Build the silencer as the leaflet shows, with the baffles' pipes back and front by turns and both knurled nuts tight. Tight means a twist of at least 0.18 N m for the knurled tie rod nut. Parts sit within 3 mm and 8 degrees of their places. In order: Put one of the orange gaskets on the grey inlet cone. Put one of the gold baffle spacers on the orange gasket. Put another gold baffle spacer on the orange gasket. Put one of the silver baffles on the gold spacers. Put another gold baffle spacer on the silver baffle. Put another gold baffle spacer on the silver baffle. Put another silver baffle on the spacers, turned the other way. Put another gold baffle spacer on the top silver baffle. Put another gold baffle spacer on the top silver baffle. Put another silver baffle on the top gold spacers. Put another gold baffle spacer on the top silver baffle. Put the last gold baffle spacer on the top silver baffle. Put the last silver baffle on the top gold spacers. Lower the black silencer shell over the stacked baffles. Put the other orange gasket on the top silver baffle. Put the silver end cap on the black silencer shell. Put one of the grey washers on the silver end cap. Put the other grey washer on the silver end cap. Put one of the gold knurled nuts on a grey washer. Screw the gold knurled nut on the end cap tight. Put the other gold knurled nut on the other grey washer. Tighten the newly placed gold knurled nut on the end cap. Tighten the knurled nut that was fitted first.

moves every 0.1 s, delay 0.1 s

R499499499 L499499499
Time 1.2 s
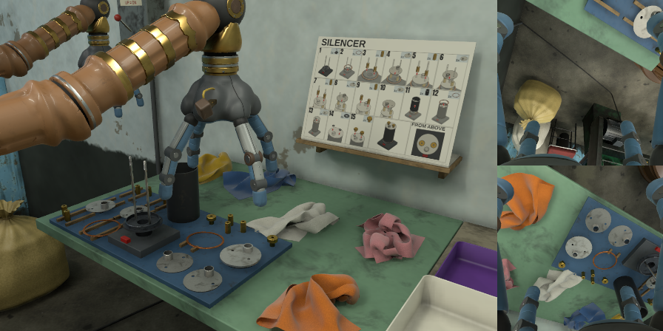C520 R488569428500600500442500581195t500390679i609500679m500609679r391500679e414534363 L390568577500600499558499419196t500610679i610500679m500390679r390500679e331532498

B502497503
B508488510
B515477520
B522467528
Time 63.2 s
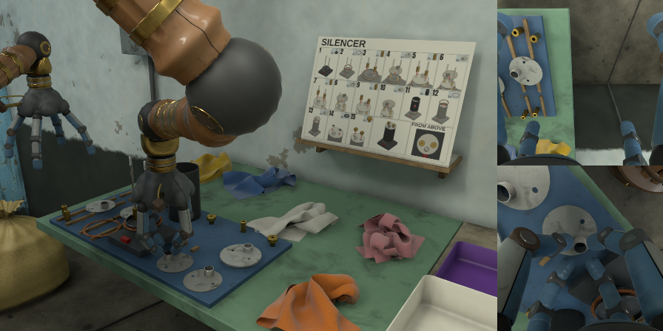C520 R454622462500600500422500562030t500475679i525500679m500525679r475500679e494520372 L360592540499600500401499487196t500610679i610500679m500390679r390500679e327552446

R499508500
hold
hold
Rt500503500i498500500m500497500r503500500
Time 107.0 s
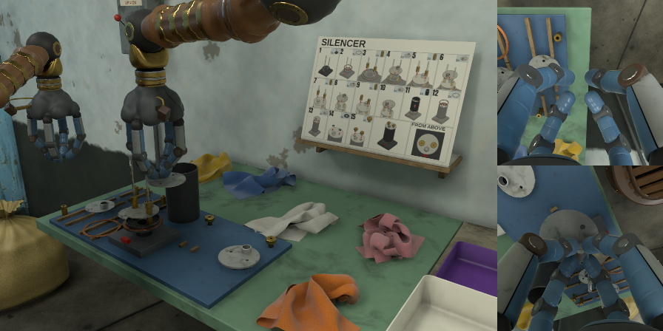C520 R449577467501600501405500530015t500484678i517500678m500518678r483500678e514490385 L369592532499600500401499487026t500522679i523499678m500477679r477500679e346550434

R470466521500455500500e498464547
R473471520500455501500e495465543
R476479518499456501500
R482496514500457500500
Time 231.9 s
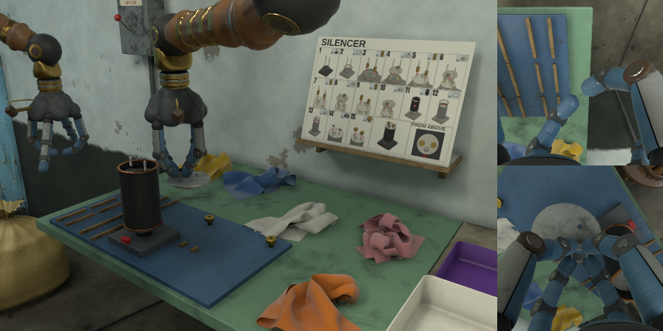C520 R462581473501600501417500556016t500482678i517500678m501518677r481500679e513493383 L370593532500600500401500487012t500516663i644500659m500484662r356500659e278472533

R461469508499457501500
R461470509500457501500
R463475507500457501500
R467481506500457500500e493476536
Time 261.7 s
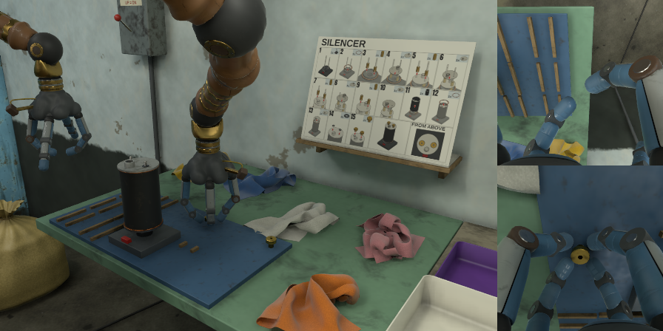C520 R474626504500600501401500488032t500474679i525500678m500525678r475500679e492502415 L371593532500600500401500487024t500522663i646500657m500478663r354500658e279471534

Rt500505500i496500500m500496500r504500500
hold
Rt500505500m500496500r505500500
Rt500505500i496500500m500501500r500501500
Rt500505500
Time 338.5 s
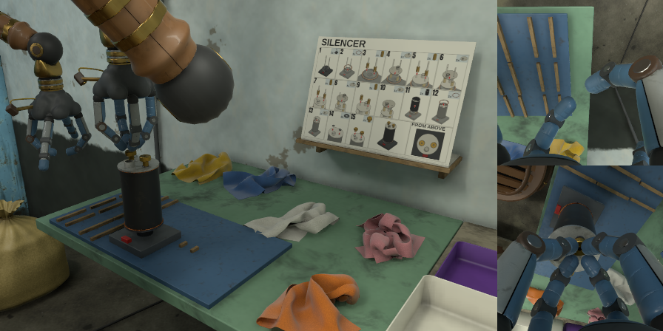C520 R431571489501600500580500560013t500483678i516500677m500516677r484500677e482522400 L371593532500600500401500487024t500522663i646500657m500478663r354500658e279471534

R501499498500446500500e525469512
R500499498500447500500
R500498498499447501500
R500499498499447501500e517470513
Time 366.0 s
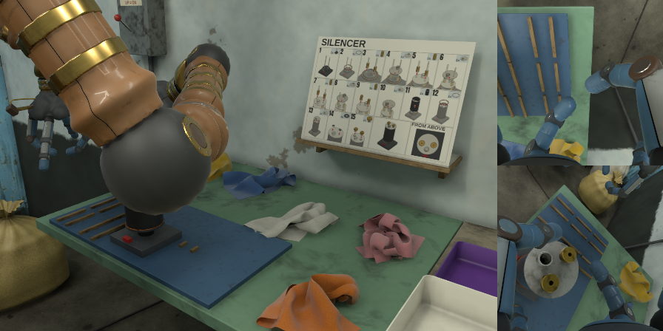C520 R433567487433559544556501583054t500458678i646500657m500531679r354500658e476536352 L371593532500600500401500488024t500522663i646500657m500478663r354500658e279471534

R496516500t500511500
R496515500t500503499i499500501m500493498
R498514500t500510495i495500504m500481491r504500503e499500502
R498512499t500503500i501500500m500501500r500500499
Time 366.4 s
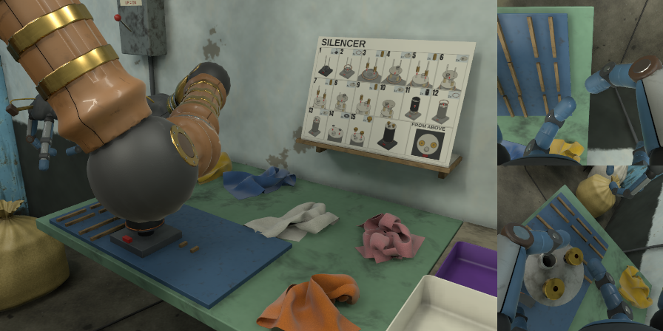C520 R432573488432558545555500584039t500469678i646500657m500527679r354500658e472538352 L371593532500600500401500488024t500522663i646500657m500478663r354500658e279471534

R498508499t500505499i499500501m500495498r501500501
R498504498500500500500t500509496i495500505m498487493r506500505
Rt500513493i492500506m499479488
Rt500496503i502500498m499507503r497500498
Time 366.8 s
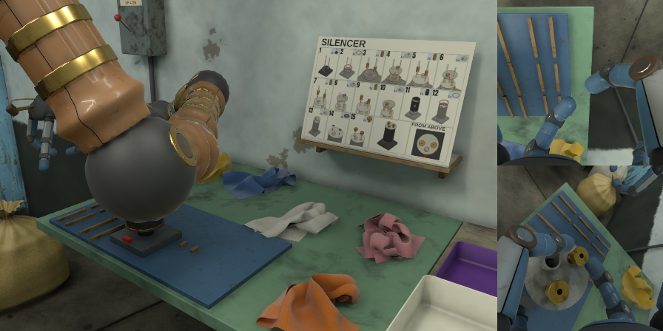C520 R431577488432558545555500584022t500478674i642500661m501520676r359500661e472538352 L371593532500600500401500488024t500522663i646500657m500478663r354500658e279471534

Rt500492506m499510504
Rt500491506i511500491m498511504
Rt500497502m499506502
Rt500505499i504500496m500496500
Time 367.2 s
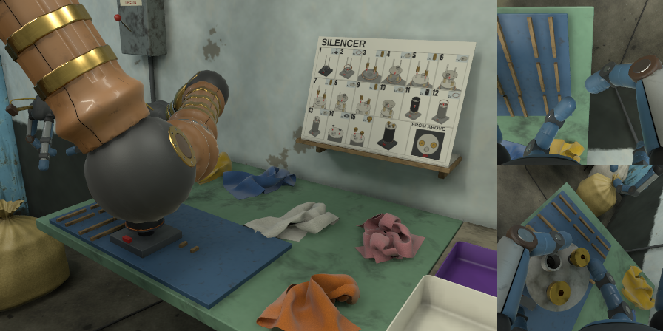C520 R431577488432558545555500584038t500471680i644500660m500529679r354500658e472538352 L371593532500600500401500488024t500522663i646500657m500478663r354500658e279471534

Rt500507499
Rt500507499m500494499
Rt500505500m500494500
Rt500505500m500495500
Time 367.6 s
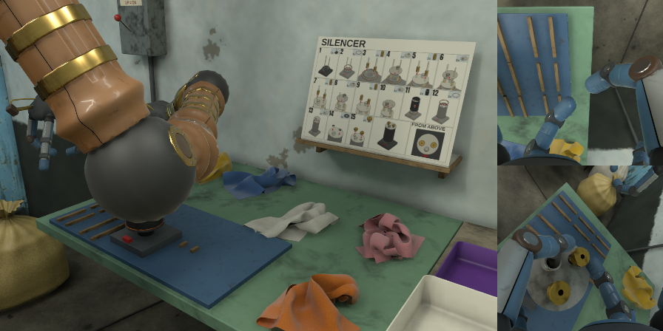C520 R431577488432558545555500584027t500478679i646500658m500524679r354500658e472538352 L371593532500600500401500488024t500522663i646500657m500478663r354500658e279471534

Rt500505500m500498500
Rt500501500m500498499
Rt500509495i498500502m500484492r503500502
Rt500519487i494500505m500468480r506500505
Rt500528479i492500506m500456467r508500506
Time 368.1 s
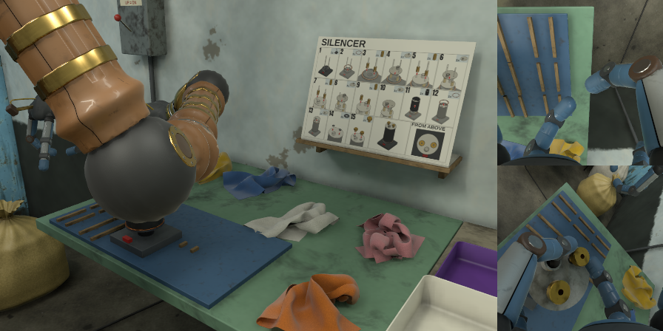C520 R431577488432558545555500584021t500482679i646500658m500523680r355500658e472538352 L371593532500600500401500488024t500522663i646500657m500478663r354500658e279471534

Rt500527480i492500506m500458468r508500506
Rt500527481i492500506r508500506
R501499497500503500500i492500505r508500505
R501500496500509500500i492500505r508500505
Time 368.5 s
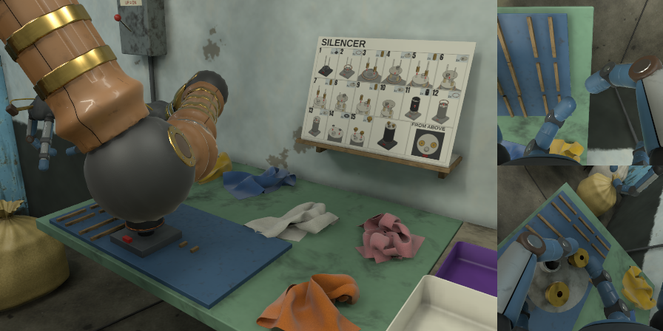C520 R431577488432558545555500584018t500483677i637500664m500521678r363500665e472538352 L371593532500600500401500487024t500522663i646500657m500478663r354500658e279471534

R500499495500515500500i492500505r508500505
R500501495500517500500t500524483i492500505m500461471r508500505
R500502495500517500500i493500504r508499505
R501508497499517499500t500514490i492500504m493479485r508500505
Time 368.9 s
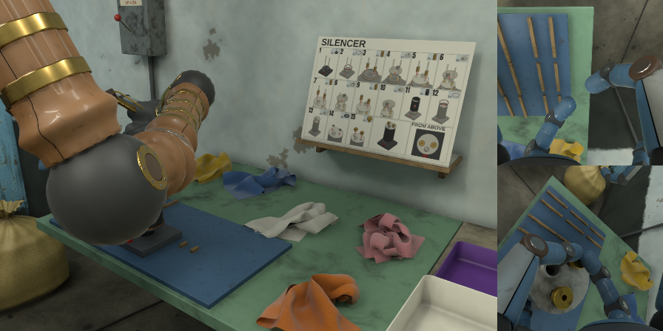C520 R431575488442557558570500571000t500494671i627500671m507504668r370500669e464540343 L370593532500600500401500488024t500522663i646500657m500478663r354500658e279471534

R499508498500518500500t500506496i493500504m488489493r509500505e493500479
R500506498500518501500t500478516i511500494m487529522r492500495e499496480
R497505498500517501500t500483516i526500483m487524522r479500485e496497484
R495506498500517500500t500490514e489501487
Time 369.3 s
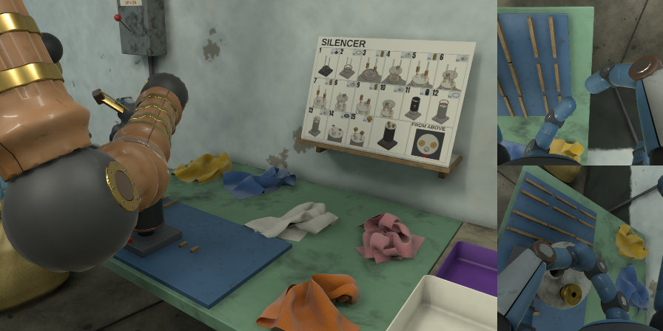C520 R432575488459558571586500550000t500504665i621500674m513490660r375500672e461540333 L371593532500600500401500488024t500522663i646500657m500478663r354500658e280471534

R495506498499515500500t500491513m488516514e487503491
R496507500499508501500m487513512
Rm487510510
Rm486509509
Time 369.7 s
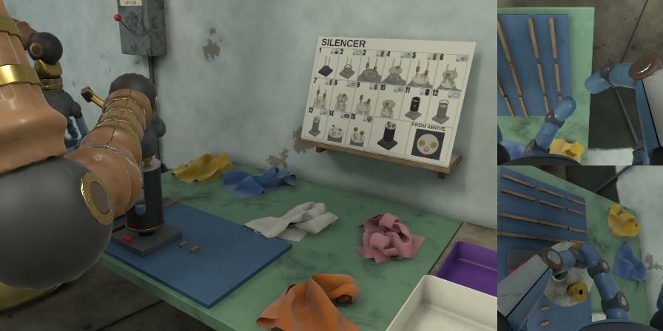C520 R432575487474557578595499532000t500507670i645500658m514497670r354500658e457540328 L371593531500600500401500488024t500522663i646500657m500478663r354500658e280471534

Rt500495504i497500502m486501501r503500503
Rt500497503i495500505m486498499r506500505
Rt500501500i492500506m486493495r507500506
Rt500510492i492500506m486480483r507500505
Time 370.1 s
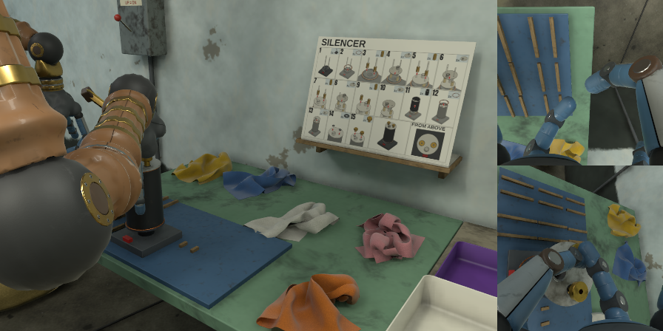C520 R432574487474557578595499532000t500507670i644500659m514496670r355500659e457540328 L371593532500600500401500488024t500522663i646500657m500478663r354500658e280471534

R498507502t500511492m491476479r506500505
R498503501t500498499i501500500m491491491r501500501e504500504
R500497501t500472508i507500495m492522507r494500496e510497504
R500490500t500452512i509500493m491541513r492500493e516494504
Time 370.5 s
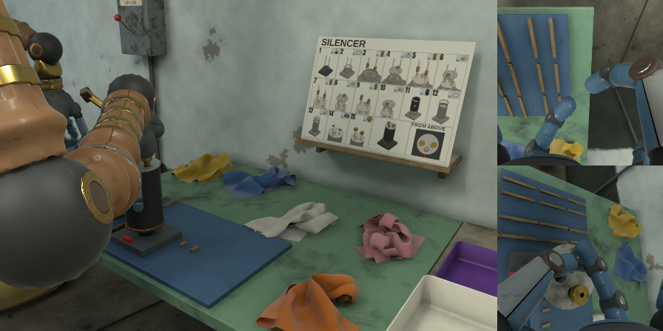C520 R431575488474558577595500532000t500511667i637500665m515490664r363500665e458540329 L370593532500600500401500487024t500522663i646500657m500478663r354500658e280471534

R500484499t500455512i506500494m490541514r493500493e520492504
R500481498m490536511r495500496e523490504
R500482498t500490501i503500497m493519504e521490505
R500489498t500495501i503500497e513494504
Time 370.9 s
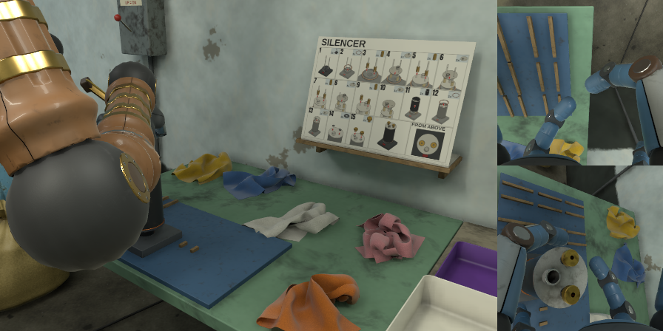C520 R431569488474558577595500532046t500464678i642500661m504530677r359500662e466537330 L371593532500600500401500487024t500522663i646500657m500478663r354500658e279471534

Rt500499499i503500497r496500496e505498502
Rt500499500i503500497
Ri503500497
Ri503500497r496500496
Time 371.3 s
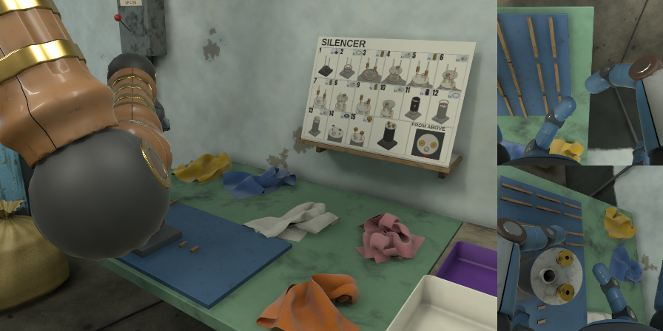C520 R431567488474558577595500532059t500461678i640500663m500540679r357500660e469535331 L371593532500600500401500488024t500522663i646500657m500478663r354500658e279471534

Ri503500497r497500497
Ri503500497
Ri504500497
hold
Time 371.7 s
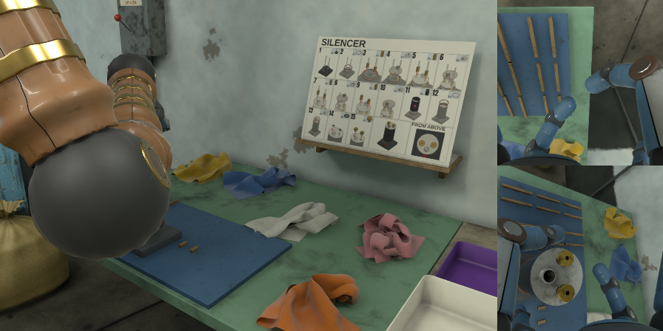C520 R431567488474558577595500532060t500460679i638500665m500540679r358500661e469535331 L371593532500600500401500488024t500522663i646500657m500478663r354500658e279471534

Rr497500497
R500499499500500499500i505500496
R500498499497497494500i505500496
R499498500493494490500i504500496r497500497
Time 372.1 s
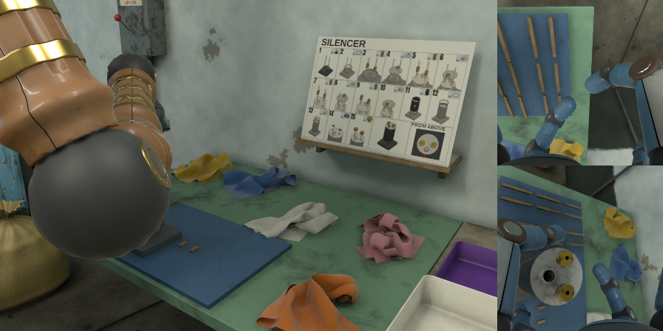C520 R431567488474558577595500532060t500460679i641500662m500540679r358500662e469535331 L371593532500600500401500488024t500522663i646500657m500478663r354500658e279471534

R499498500491493488500
R499498500490492488500i503500497r497500497
R499498500490492488500i503500497r497500497
R499498500490492488500r497500497
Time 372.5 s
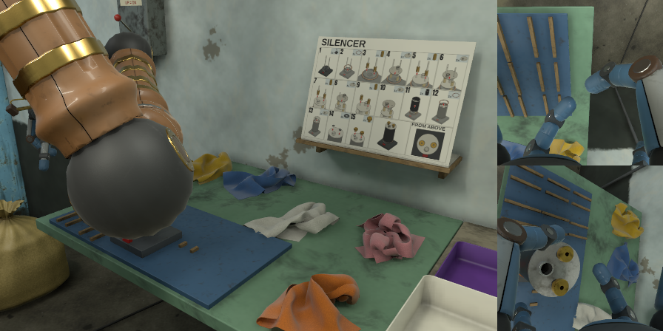C520 R431567488477571567590489543060t500460679i642500661m500540679r360500663e474535341 L371593532500600500401500488024t500522663i646500657m500478663r354500658e280471534

R499498500490491489500r497500497
R499498500490490489500
R499498500490490490500i503500497r495500496
R499497501490490490500
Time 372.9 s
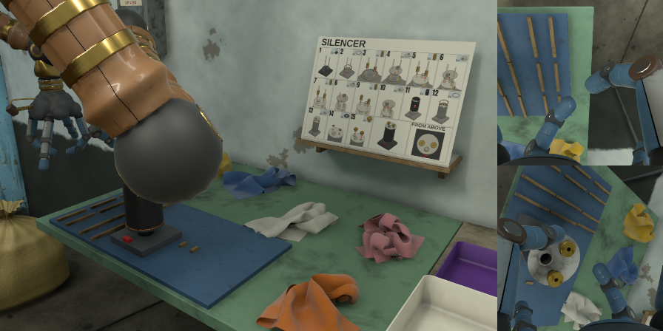C520 R431567488482584552580482557060t500460679i642500661m500540679r363500665e480533356 L371593532500600500401500487024t500522663i646500657m500478663r354500658e279471534

R499497501490490491500
R499498500490490491500i503500497r495500496
R500498500490490492500r496500496
R499498501490489492500i503500497
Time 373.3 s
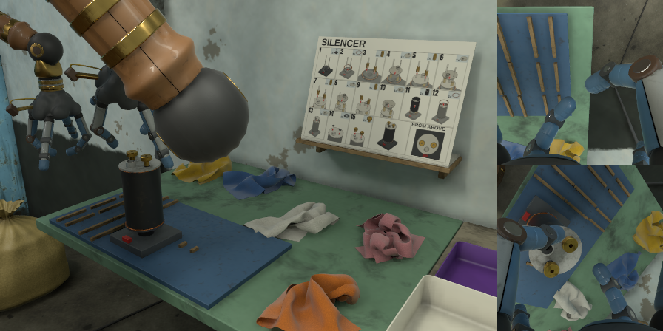C520 R431566488488593536567481572060t500460679i640500663m500540679r358500661e486527373 L371593532500600500401500487024t500522663i646500657m500478663r354500658e279471534

R499498501489489493500i503500497r496500496
R500499500489489493500i503500497
R500499500489488494500
R500498500489488495500
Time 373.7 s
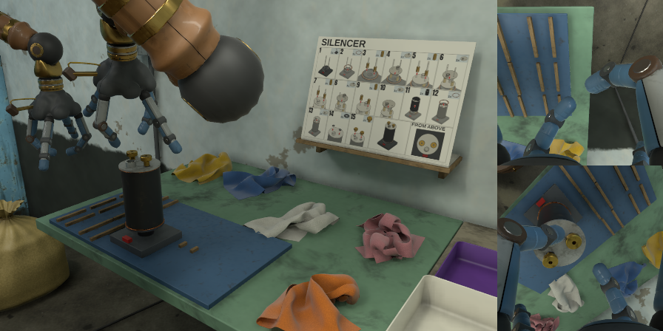C520 R431566489494598519552487584060t500460679i638500665m500540679r358500661e490519389 L371593532500600500401500487024t500522663i646500657m500478663r354500658e279471534

R499498500489489495500e504478536
R499498500489490496500i506500495
R500498500493494498500
R500499499498498499500
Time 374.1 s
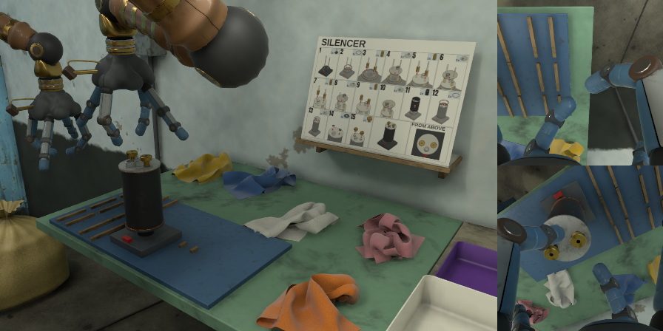C520 R431566489500600502536499593060t500460679i637500665m500540679r357500661e492511404 L371593532500600500401500487024t500522663i646500657m500478663r354500658e279471534

Ri505500496
Ri505500496
Ri505500496
Ri503500497r497500497
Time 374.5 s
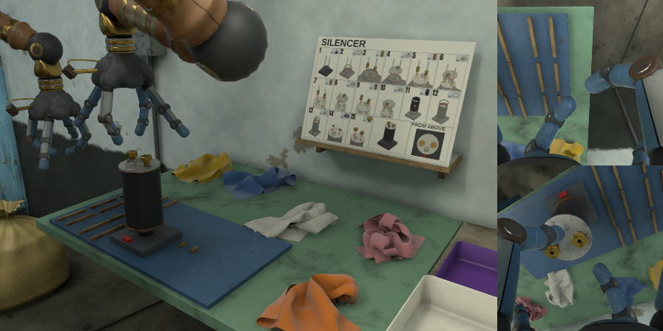C520 R431565489501600500534500594060t500460679i642500661m500540679r357500661e492510405 L371593532500600500401500487024t500522663i646500657m500478663r354500658e279471534

Rt500490503i497500502m500510503r502500501
Rt500469506i486500510m500533506r513500509
Rt500444503i476500514m500554503r521500513
Rt500443497i476500512m500558497r520500511
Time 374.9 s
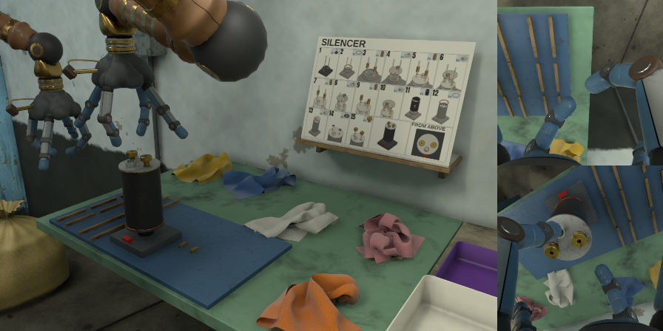C520 R430566489501600500534500594083t500448683i636500666m500551682r364500666e492510406 L371593532500600500401500488024t500522663i646500657m500478663r354500658e279471534

Rt500464494i481500507m500541494r517500507
Rt500482495i491500503r511500504
Rr506500502
Rt500496499
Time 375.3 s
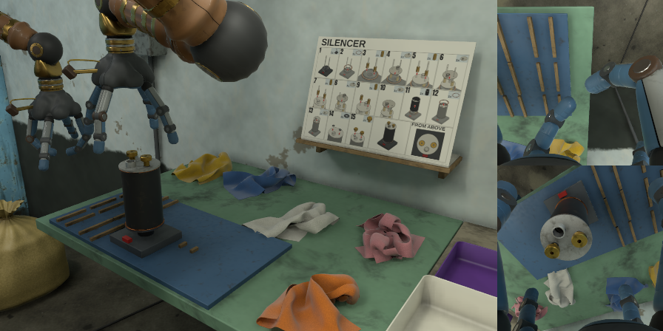C520 R431565489501600500534500594195t500392680i610500679m500608680r387500678e492510405 L371593532500600500401500487024t500522663i646500657m500478663r354500658e279471534

Rt500500499
Rt500507500i497500500m500497500r504500500
R500500498t500512500i492500500m500492500r509500500
R500502498t500512501i489500500m500489500r511500500
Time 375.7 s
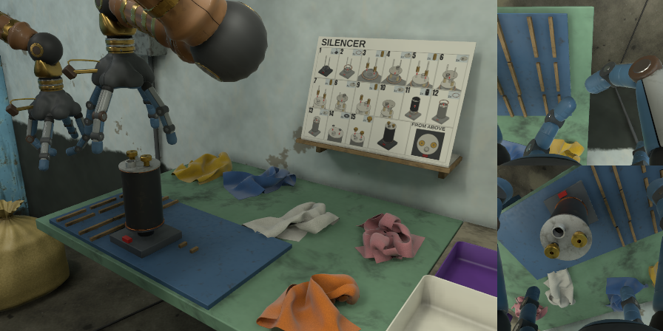C520 R431566489501600500534500594195t500391679i609500679m500609679r391500679e492510405 L371593532500600500401500488024t500522663i646500657m500478663r354500658e279471534

R500503498t500509500i489500499m500490499r511500499
R501502498t500506499i489500499m500490499r510500499
R501502498t500505500i489500500m500490500r511500500
R501503498t500505500i488500500m500488500r512500500
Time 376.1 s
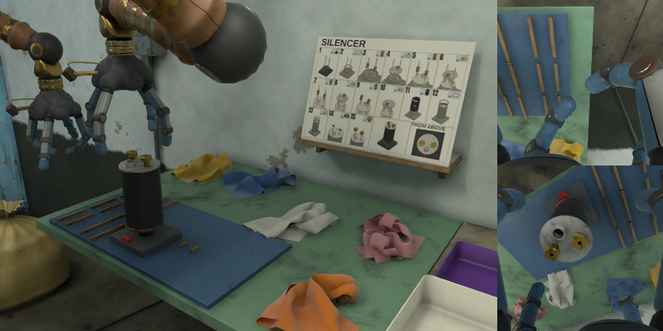C520 R431567489501600500534500594171t500405679i595500679m500595679r405500679e492510405 L371593532500600500401500488024t500522663i646500657m500478663r354500658e279471534

R500503498t500506500i487500500m500488500r512500500
R500503499t500507500i488500500m500489500r512500500
R500504499t500508500i488500500m500488500r512500500
R500504499t500508500i488500500m500488500r512500500
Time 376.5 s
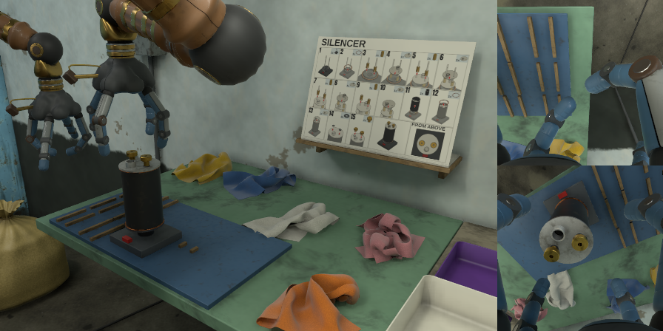C520 R431568489501600500534500594150t500412679i580500679m500581679r420500679e491511405 L371593532500600500401500488024t500522663i646500657m500478663r354500658e279471534

R500503498t500509500i488500500m500488500r512500500
R500502498t500509500i488500500m500488500r512500500
R500502498t500510500i488500500m500488500r512500500
R500502498t500509500i488500500m500488500r512500500
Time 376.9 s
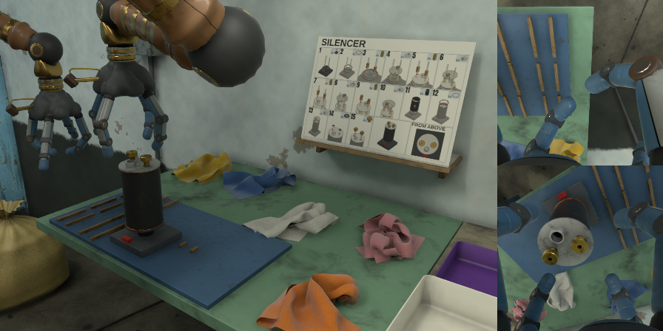C520 R431570489501600500534500594125t500423679i566500679m500567679r434500679e491512404 L371593532500600500401500487024t500522663i646500657m500478663r354500658e279471534

R500502498t500511500i488500500m500488500r512500500
R500502498t500512500i488500500m500488500r512500500
Rt500512500i488500500m500488500r512500500
Rt500512500i488500500m500488500r512500500
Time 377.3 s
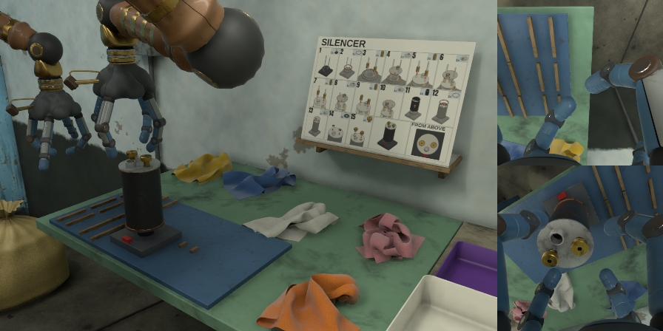C520 R431571489501600500534500594097t500436679i552500679m500553679r448500679e491512404 L371593532500600500401500488024t500522663i646500657m500478663r354500658e279471534

Rt500512500i488500500m500487500r512500500
Rt500512500i488500500m500487500r512500500
Rt500512500i488500500m500487500r512500500
Rt500512500i488500500m500487500r513500500
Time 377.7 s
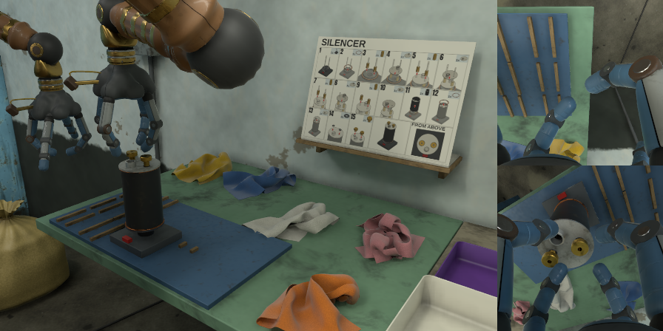C520 R431571488501600500534500594067t500452679i537500679m500538679r462500679e491512404 L371593532500600500401500488024t500522663i646500657m500478663r354500658e279471534

Rt500512500i494500500m500494500r506500500
Rt500512500i495500500m500494500r506500500
R500503499t500507500i498500499m500497499r502500499
R501508499t500507496i485500493m500485493r515500493
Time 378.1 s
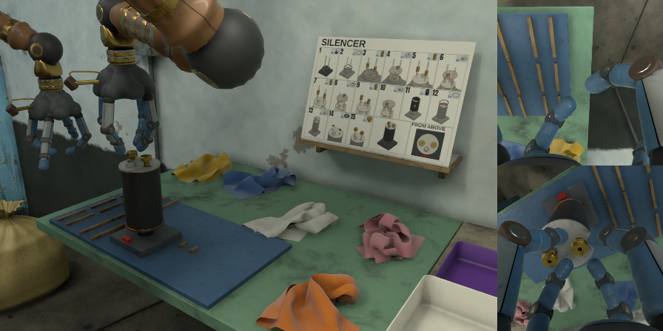C520 R431571489501600500534500594041t500467679i528500679m500528680r472500679e491512404 L371593532500600500401500487024t500522663i646500657m500478663r354500658e279471534

R501510498t500503500i499500500m500499500r501500500
R501509498t500504498i496500498m500496498r504500498
R500505498t500506498i495500497m500494497r506500497
R499502498t500503499i496500498m500495498r504500498
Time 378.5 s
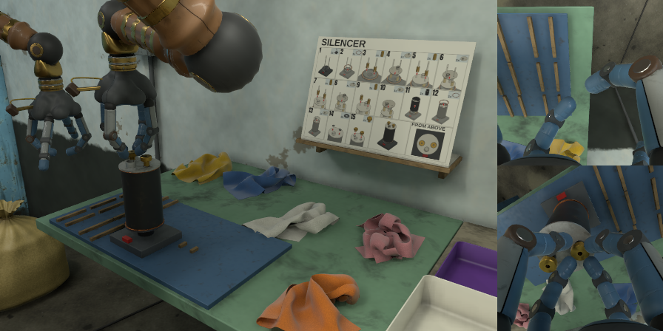C520 R431575489501600500535500594028t500473678i522500677m500521677r479500677e490513403 L371593532500600500401500488024t500522663i646500657m500478663r354500658e279471534

R499501498t500503499i495500498m500494498r505500498
Ri494500498m500494498r506500498
Rt500502499i493500497m500493497r508500497
Rt500503499i492500496m500492496r509500496
Rt500504498i491500495m501491495r510501495
Ri490500495m501490494r511501494
Rt500504498i489500495m501489494r512501494
R499501497500512500500t500505497i488500493m500488493r513501493
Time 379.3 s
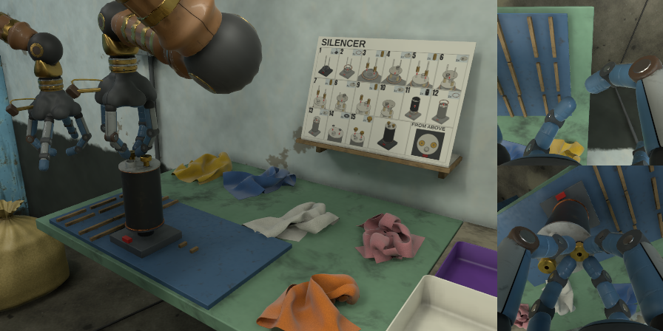C520 R431576489501600500535500594021t500478676i520500676m500519676r480499676e490514403 L371593532500600500401500487024t500522663i646500657m500478663r354500658e279471534

R499501497500530500500t500506497i487501493m500487493r514501493e487515495
R499501498500542501500i485501492m499486493r515500492
R499501498500546501500t500506497i485504492m497485492r516497491e478523493
R499501498500547500500t500506497i485507492r517494491
